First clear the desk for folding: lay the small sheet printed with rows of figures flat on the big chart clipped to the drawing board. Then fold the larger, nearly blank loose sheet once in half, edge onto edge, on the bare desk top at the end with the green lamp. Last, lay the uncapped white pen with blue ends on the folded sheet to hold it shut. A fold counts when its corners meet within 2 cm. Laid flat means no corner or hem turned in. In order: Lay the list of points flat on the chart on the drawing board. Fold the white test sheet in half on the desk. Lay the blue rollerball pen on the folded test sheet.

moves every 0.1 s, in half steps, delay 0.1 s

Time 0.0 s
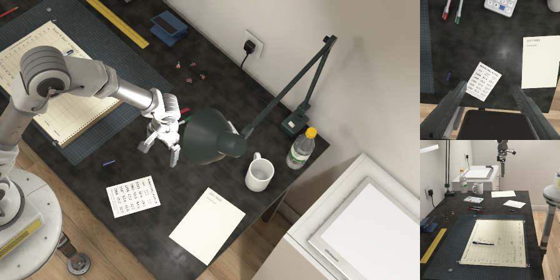C561 R502863432500600500571500430080e439743416

hold
R496500497500494500500
R490500494500486500500
R484500490500476500500
R478500489500470500500
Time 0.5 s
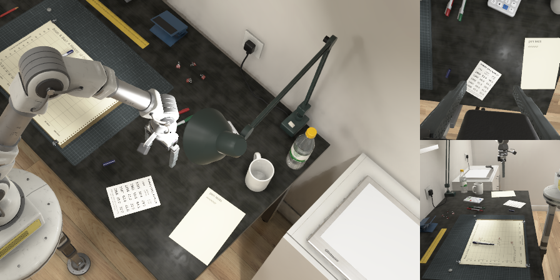C561 R500863431500600500576500435080e438743415

R476500488500466500500
R476500488500464500500
R473502487500464500500
R475502486500464500500
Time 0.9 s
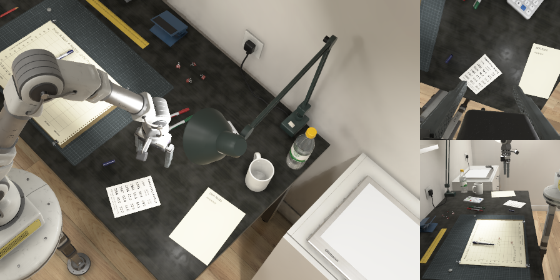C561 R495863428500600500590500456080e436740412

R476500488500464500500
R476500488500464500500
R476498488500466500500
R475498486500466500500
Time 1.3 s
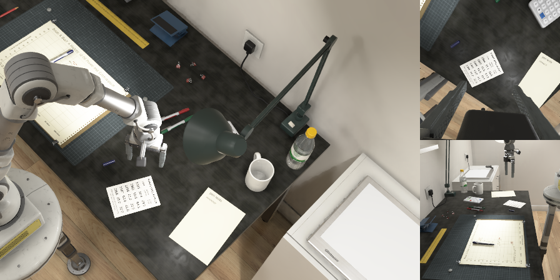C561 R490863426501600500598499482080e434738408

R476500488500464500500
R476500488498464501500
R476500488498466501500
R475500486500466500500
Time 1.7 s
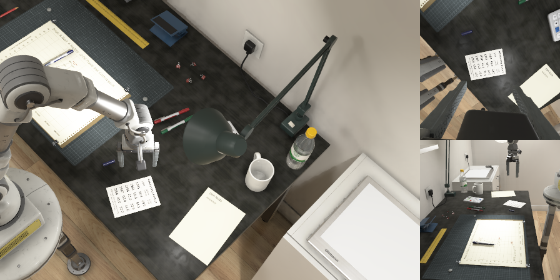C561 R485863423500600500600500508080e431735404

R477500487500468500500
R482500487500472500500
R486500491500480500500
hold
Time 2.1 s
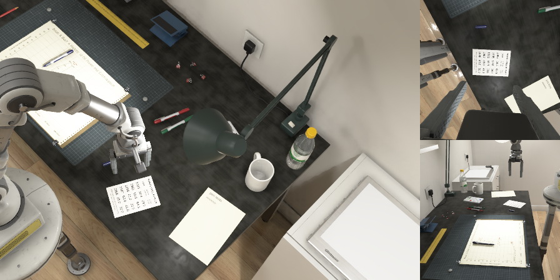C561 R480863420501600500595499530080e428734401

hold
hold
R500504500
R500512500e501512502
R500522500e498524501
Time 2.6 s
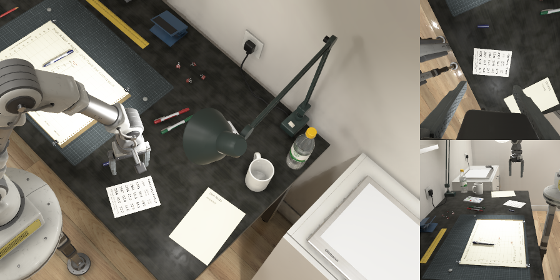C561 R480863420501600500595499532080e428733401

R498532501e497536499
R500542500e501542502
R499554498e509546504
R500552500e509544504
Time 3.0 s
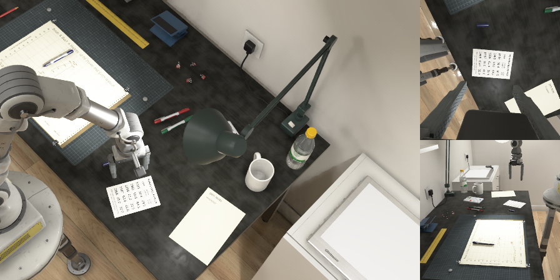C561 R480870420501600500595499532080e428740401

R500542500e503540501
R500536500e499540498
R500540500e500540500
R500540500e500542500
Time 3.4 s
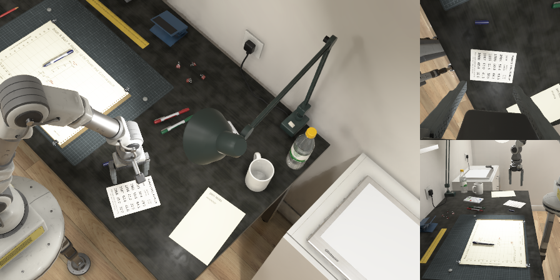C561 R479880420501600500595499532080e429749402

R500540500e500542500
R500538500e497542499
R500540500e500542500
R500542500e501542502
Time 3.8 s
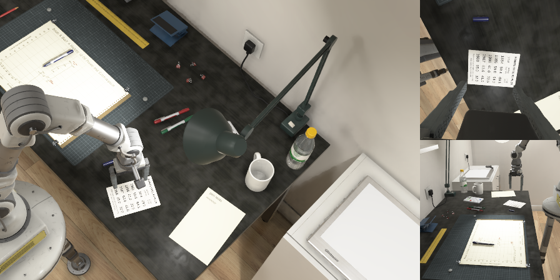C561 R479889420501600500595499532080e429758402

R500542500e503542501
R500542500e502542499
R500540500e499542498
R500538500e497542499
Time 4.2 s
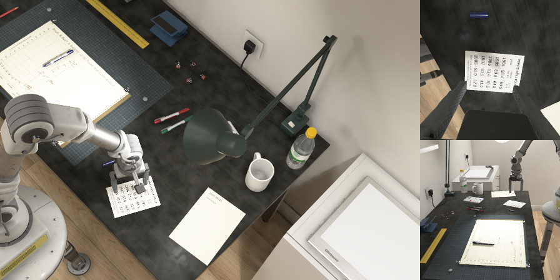C561 R480898420501600500595499532080e429767402

R500542500e500542500
R500540500e500542500
R500538500e497542499
R500530500e492540497
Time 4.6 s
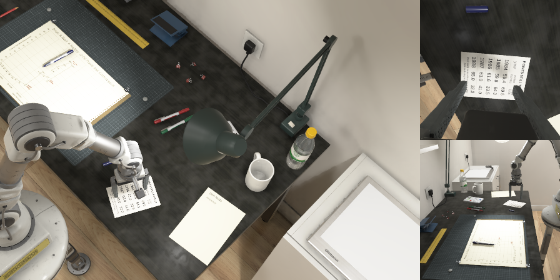C561 R479906420501600500595499532080e429776401

R500522500e494528497
Re497514499
hold
hold
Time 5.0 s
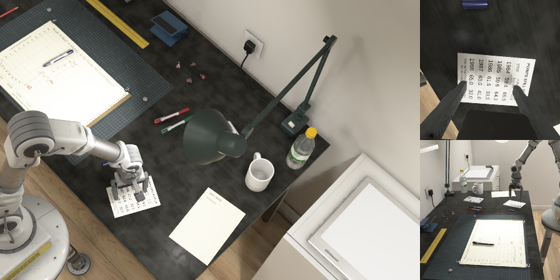C561 R480911420501600500595499532080e428782401

hold
hold
R500514500
R500526500
R500528500
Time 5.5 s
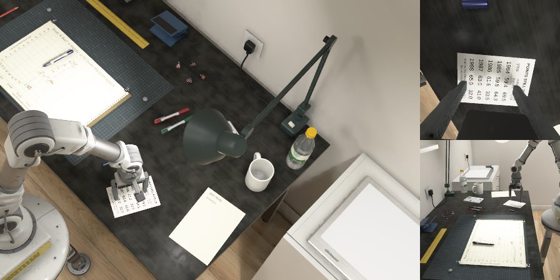C561 R480912420501600500595499532080e428782401

R500522500
R500518500
R500516500
hold
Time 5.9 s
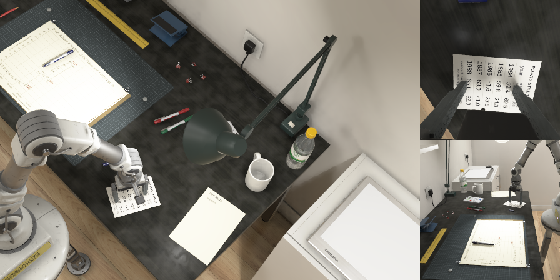C561 R479917420501600500595499532080e432784403

hold
R500506500500500500490
hold
R500508500
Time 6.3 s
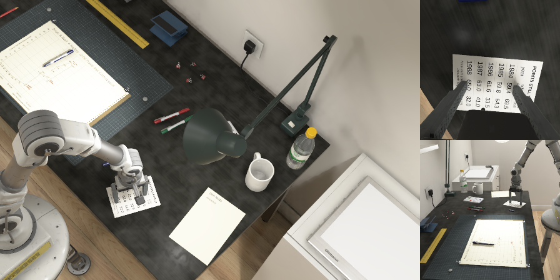C561 R480917420500600500595500532073e433784403

hold
R500508500500500500490
R499508498500500500490
R499508498500500500503
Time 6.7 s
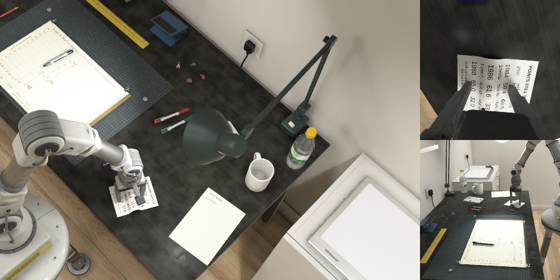C561 R480917420500600500595500532061e433784403

hold
R497508499500500500494
hold
R497506499
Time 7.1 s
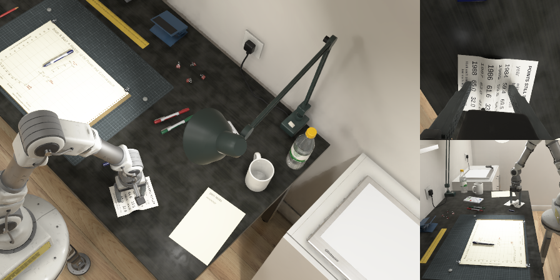C561 R480917420500600500595500532063e433784403

hold
R500506500500498500493
R500500500
R499492498500500500494
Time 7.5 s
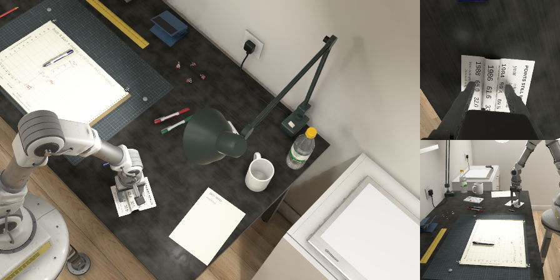C561 R479917420500600500595500532051e433784403

R499484498
R502482499500500500494
R503484501
R501482502500500500497
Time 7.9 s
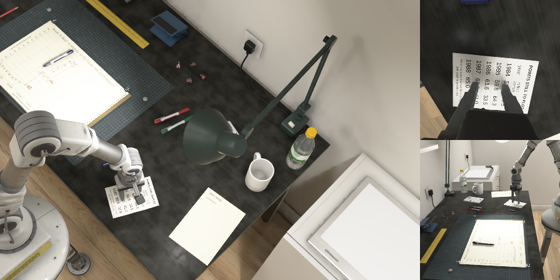C561 R479915420500600500595500532039e431783402

R498482501
R498482501500500500496
R500482500
R500480500
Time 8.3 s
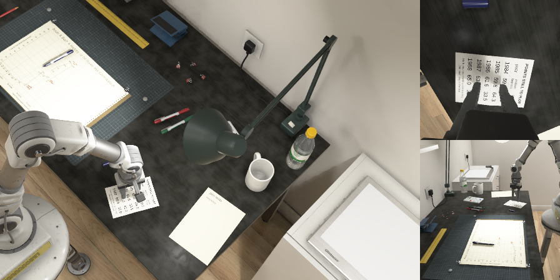C561 R479911420500600500595500532032e428782401

R500476500
R498470501
R499460503
R498452501
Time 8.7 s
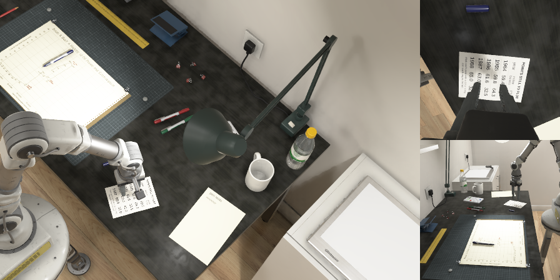C561 R479906420500600500595500532032e424780399

R499446498
R501450497
R501468497
hold
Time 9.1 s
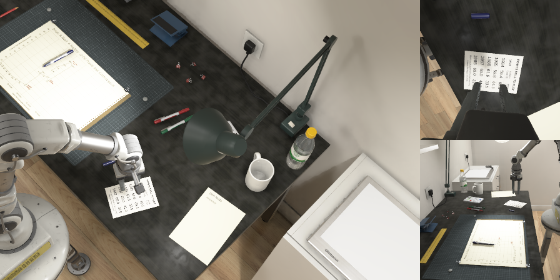C561 R479895420500600500595500532032e417777396

hold
hold
R500530500500500500540
R500560500500500500540
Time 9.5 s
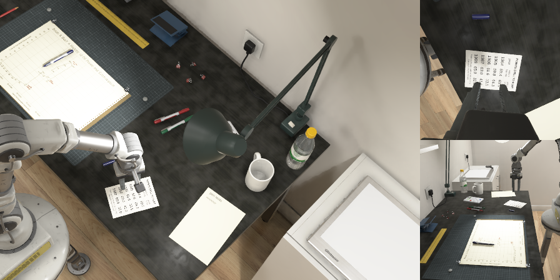C561 R479894420500600500595500532032e416777395

R499580503500502500540
R497580504500502500532
R496572502
R497556499
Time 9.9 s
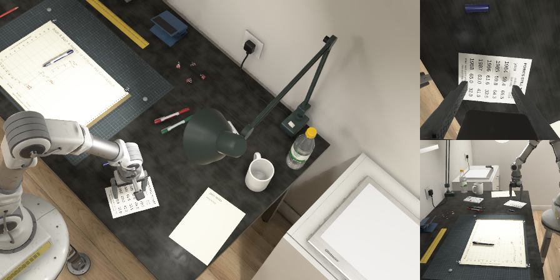C561 R479910420500600500595500531080e426781400

R498538501
R498524501
R498512501
hold
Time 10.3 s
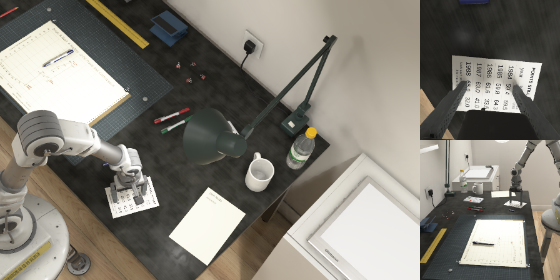C561 R479917420500600500595500531080e432784403

hold
R500504500500500500490
hold
R500502500
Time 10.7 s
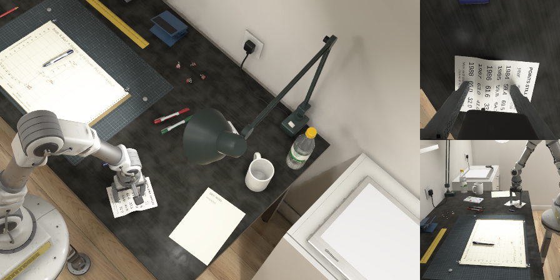C561 R479917420500600500595500531070e432784403

hold
R500504500500500500492
hold
hold
hold
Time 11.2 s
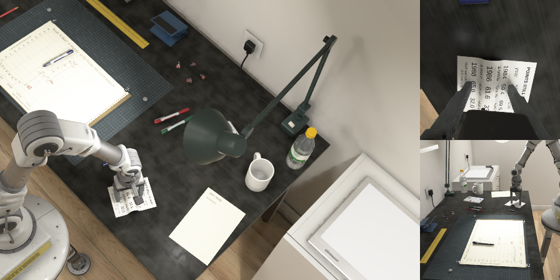C561 R479917420500600500595500531062e432784403

R499504498500500500494
hold
hold
R500504500
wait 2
R500500500500500500494
R500496500500500500490
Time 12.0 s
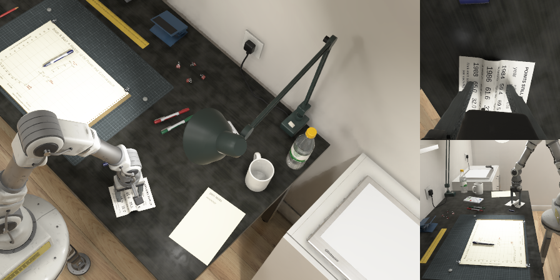C561 R479917420500600500595500531056e432784403

R499490498
R499486498500500500492
R500484500
R503482501
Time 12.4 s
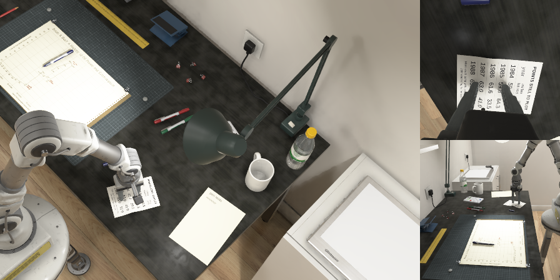C561 R478916420500600500595500531038e431783402

R501482502
R498482501500500500494
R500482500
R503480501
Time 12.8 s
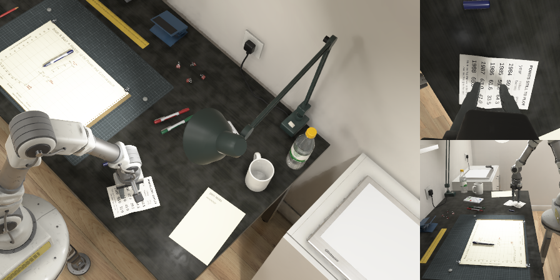C561 R478912420500600500595500531032e428782401

R502476499
R499470498
R499460498
R500450500
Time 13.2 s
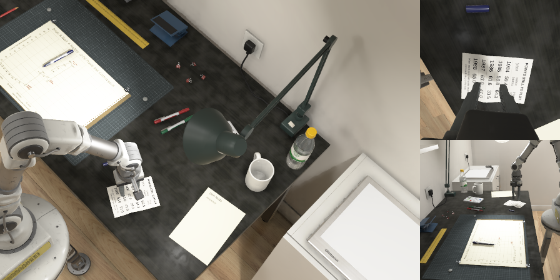C561 R479906420500600500595500531032e424780399

R500440500
R499440498
R497464499
R500488500
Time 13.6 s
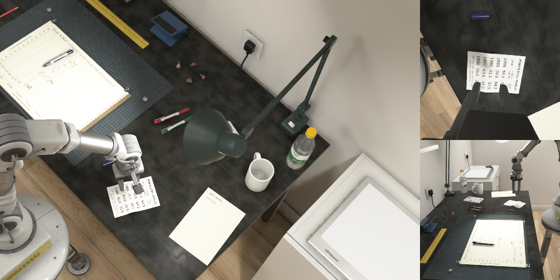C561 R478895420500600500595500531032e416777395

hold
hold
R503530501500500500530
R506560503
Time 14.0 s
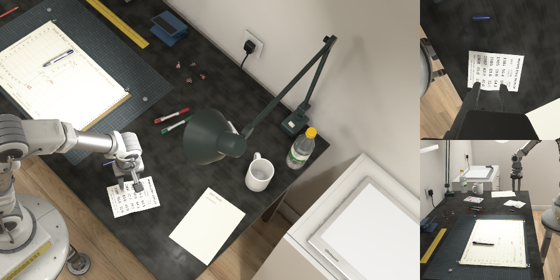C561 R478893420500600500595500531032e415777395

R506582503
R503588501
R501578497
R503556496
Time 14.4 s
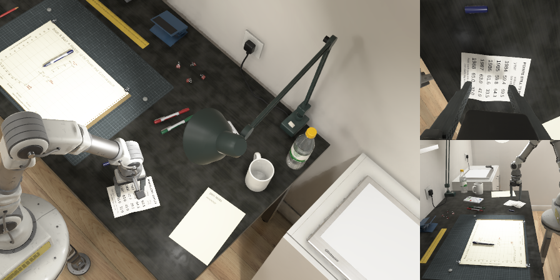C561 R479909420500600500595500531062e427781400

R499536498
R497522499
R497512499
hold
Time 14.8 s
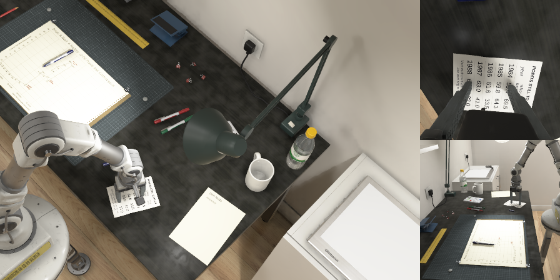C561 R479917420500600500595500531062e433784402

hold
R497506499500500500490
R498502501500500500490
R498502501500500500490
R500502500500500500497
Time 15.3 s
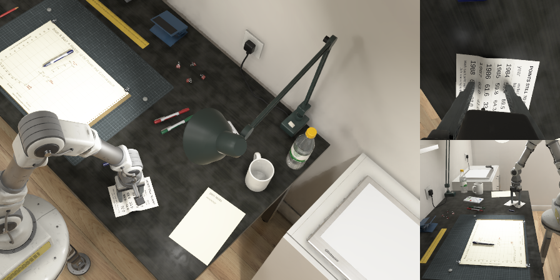C561 R479917420500600500595500531052e433784402

hold
hold
hold
R500502500500500500493
R500500500
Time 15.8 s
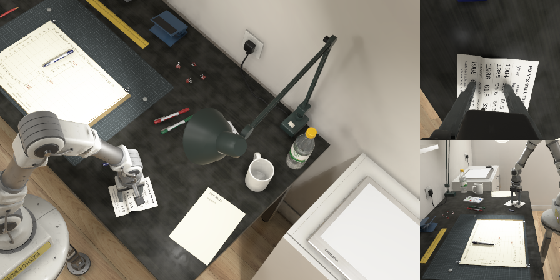C561 R479917420500600500595500531044e433784402

hold
hold
R501500497500500500496
hold
hold
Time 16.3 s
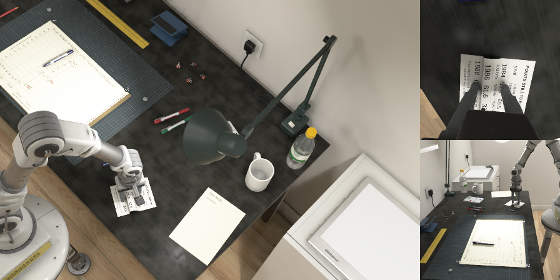C561 R479917420500600500595500531039e433784402

hold
R498498501500500500495
R498496501
R499494503500500500495
R501494502
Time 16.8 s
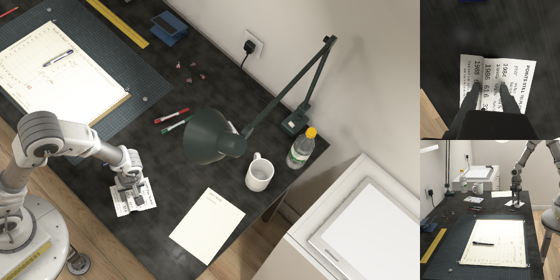C561 R479917420500600500595500531034e432784402

R502494499500500500496
R501494497
R500490500
R498486501
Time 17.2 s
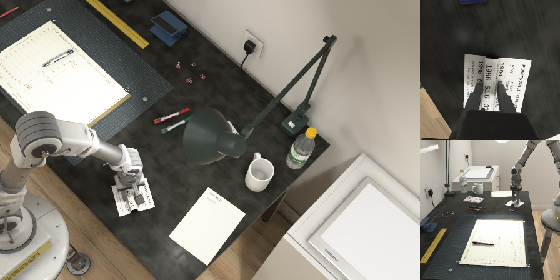C561 R479916420500600500595500531025e431783402

R498482501
R500476500
R501468502500500500504
R499464503
